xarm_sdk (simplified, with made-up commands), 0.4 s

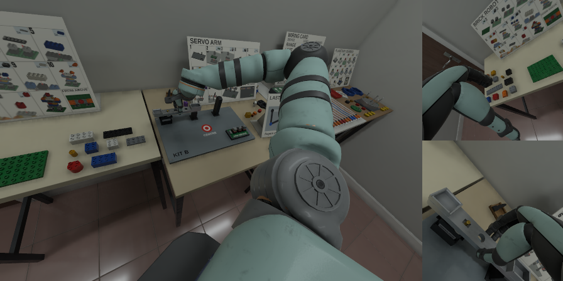R 545 -378 873, 2 -2 -100, 93 -37 2, 23, tips 13 18 104, 19 53 105, 4 54 105. L 492 252 1102, 0 0 -100, -100 0 0, 81, tips 13 10 103, 18 -89 104, 3 -90 105. Base. Head -49 41. Camera 175 -65 1261, 32 -57 -75, -73 -65 19
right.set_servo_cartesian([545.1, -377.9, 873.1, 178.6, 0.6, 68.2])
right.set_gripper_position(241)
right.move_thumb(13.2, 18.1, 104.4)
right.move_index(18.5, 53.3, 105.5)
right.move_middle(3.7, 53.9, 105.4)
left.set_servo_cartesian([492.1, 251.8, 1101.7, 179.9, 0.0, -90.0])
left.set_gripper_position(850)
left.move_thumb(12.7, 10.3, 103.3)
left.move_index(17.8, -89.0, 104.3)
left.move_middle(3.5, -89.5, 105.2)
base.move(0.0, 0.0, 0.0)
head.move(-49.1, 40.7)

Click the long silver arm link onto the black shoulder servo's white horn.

right.set_servo_cartesian([544.6, -377.5, 866.5, 178.2, 2.5, 67.8])
right.set_gripper_position(86)
right.move_thumb(15.0, 36.0, 99.6)
right.move_index(17.5, 41.5, 101.5)
right.move_middle(3.2, 48.3, 103.2)
left.set_servo_cartesian([492.1, 252.3, 1101.5, 179.9, 0.0, -90.0])
base.move(0.0, 0.2, 0.0)
